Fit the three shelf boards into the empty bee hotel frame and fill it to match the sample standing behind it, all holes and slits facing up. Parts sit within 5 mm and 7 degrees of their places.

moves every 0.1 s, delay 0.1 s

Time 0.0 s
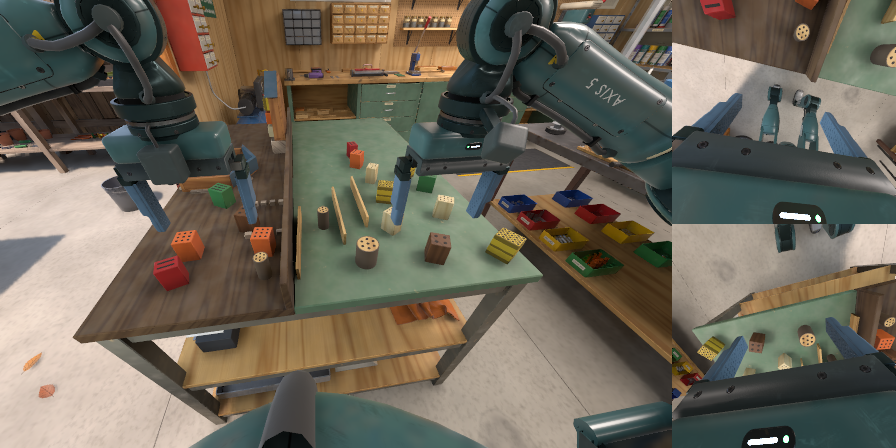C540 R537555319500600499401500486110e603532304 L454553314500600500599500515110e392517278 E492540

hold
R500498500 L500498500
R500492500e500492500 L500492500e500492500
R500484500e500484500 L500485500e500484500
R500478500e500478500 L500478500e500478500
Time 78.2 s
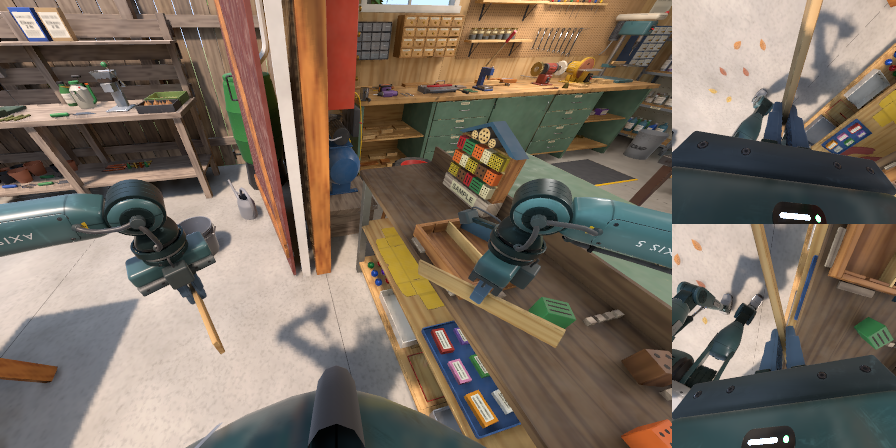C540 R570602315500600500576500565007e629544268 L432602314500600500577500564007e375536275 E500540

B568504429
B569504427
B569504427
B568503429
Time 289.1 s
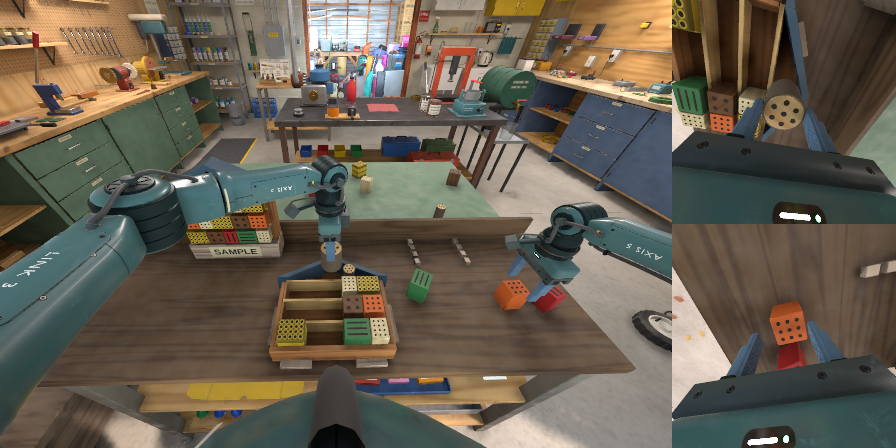C540 R617627339500600500495500600064e627554267 L495612356500600500498500600055e438546310 E500540

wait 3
L501501500
L501503501
L502505502
L501505501
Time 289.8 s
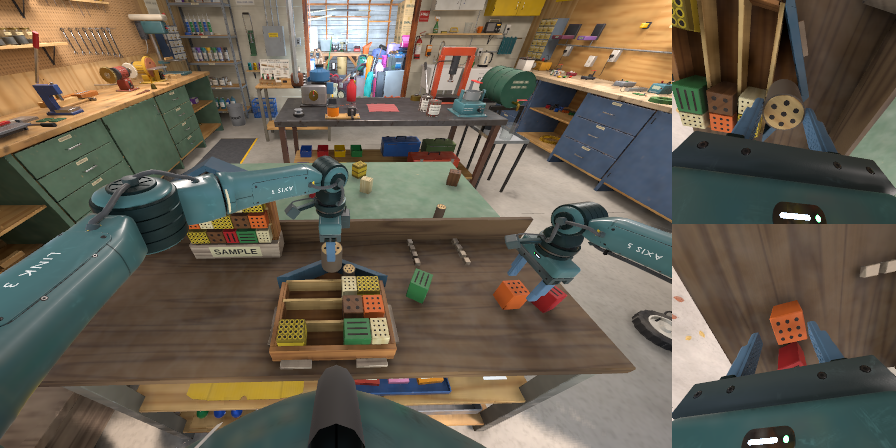C540 R617626339500600500495500600064e627553266 L496612357500600500497500600055e438547310 E500540

L501506500
L500506500
L500506500
L500505500
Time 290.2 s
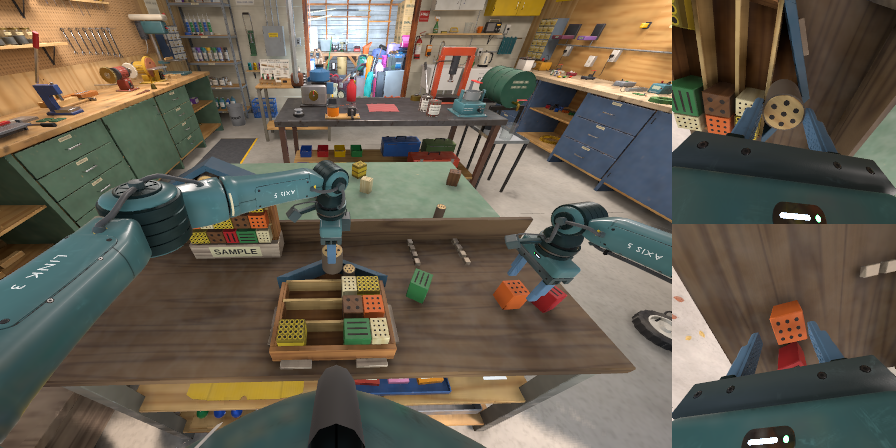C540 R617626339500600500495500600064e627553266 L496615357500600500498500600055e439548310 E500540

L500505500
L500505500
L500505501
L500505503
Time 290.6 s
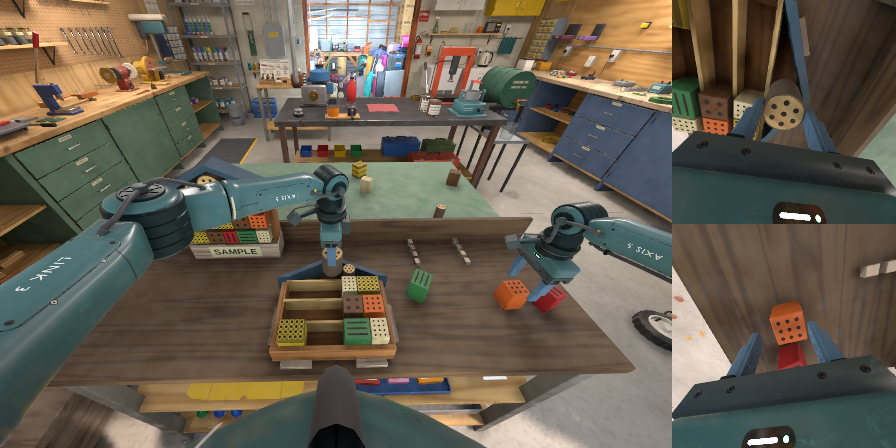C540 R617626339500600500495500600064e627553266 L496617357500600500498500600055e439550310 E500540

L500505503
L500505501
L500505500
L500506500
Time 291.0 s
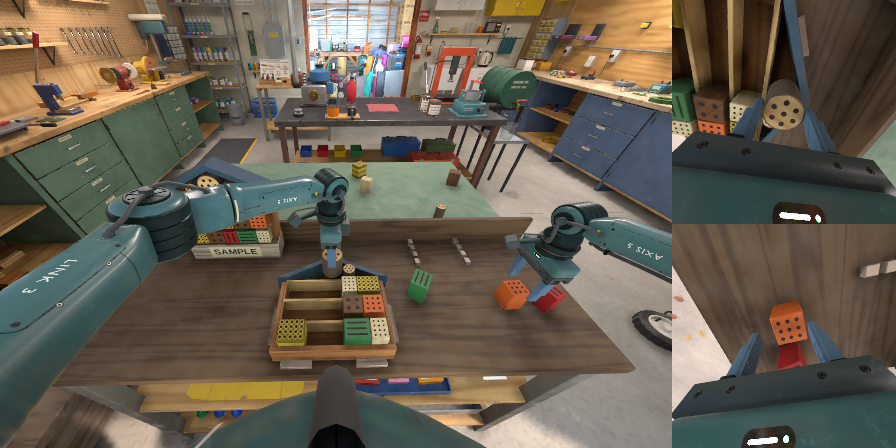C540 R617626339500600500495500600064e627553267 L496620357500600500498500600055e440551310 E500540

L500506500
L501505500
L500505500
L500506500
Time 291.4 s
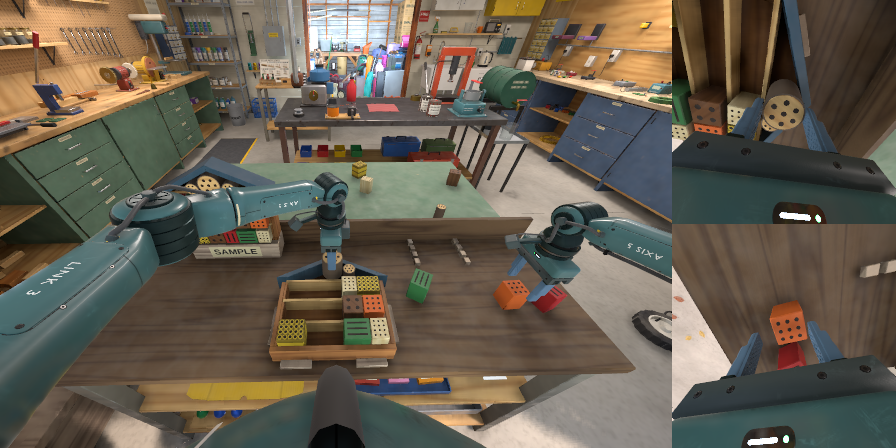C540 R617626339500600500495500600064e627553267 L496622357500600500498500600055e441552310 E500540

L500506500
L500506500
L500505500
L500505500
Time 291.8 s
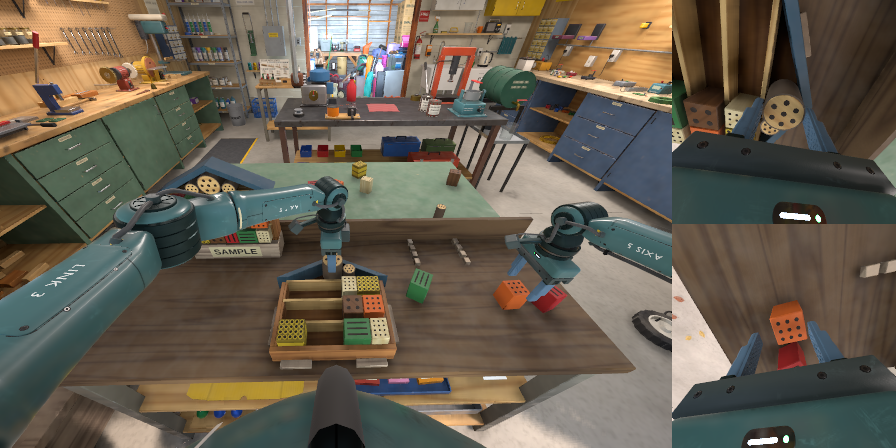C540 R617626339500600500495500600064e627553267 L496625357500600500498500600055e441554309 E500540

L500506500
L500506500
L500506500
L500505500
